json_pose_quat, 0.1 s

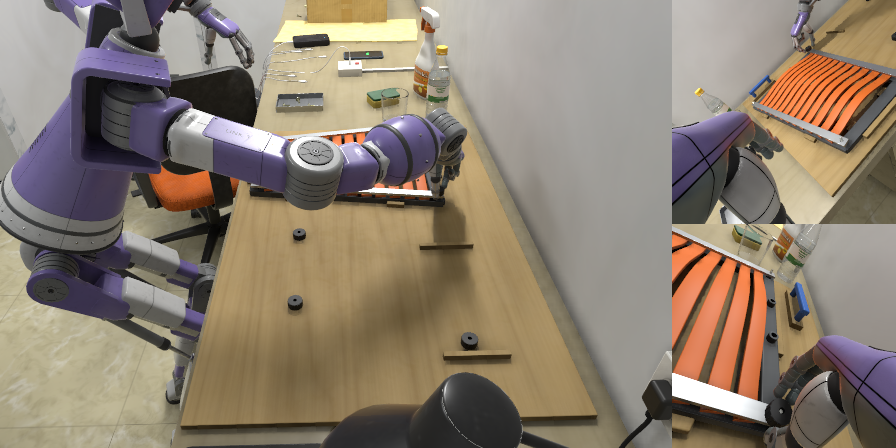R 672 -187 826, 0 0 -100, 66 76 0, 31, tips 15 24 124, 24 70 125, 7 71 125, -10 40 66. L 297 362 984, 0 1 -100, -83 56 1, 96, tips 15 12 123, 21 -106 124, 4 -106 125, -13 -107 122. Base. Camera 167 -1054 1479, 23 76 -61, 95 -31 -3
{"right": {"position": [0.672, -0.187, 0.826], "rotation": [0.003, -0.350, -0.937, -0.001], "gripper": 0.031, "thumb": [0.015, 0.024, 0.124], "index": [0.024, 0.070, 0.125], "middle": [0.007, 0.071, 0.125], "ring": [-0.010, 0.040, 0.066]}, "left": {"position": [0.297, 0.362, 0.984], "rotation": [0.001, -0.468, 0.884, 0.004], "gripper": 0.096, "thumb": [0.015, 0.012, 0.123], "index": [0.021, -0.106, 0.124], "middle": [0.004, -0.106, 0.125], "ring": [-0.013, -0.107, 0.122]}, "base": [0.000, 0.000, 0.000]}

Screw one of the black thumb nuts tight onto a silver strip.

{"right": {"position": [0.673, -0.187, 0.826], "rotation": [-0.001, -0.338, -0.941, -0.003], "index": [0.024, 0.069, 0.125], "middle": [0.006, 0.070, 0.125]}}
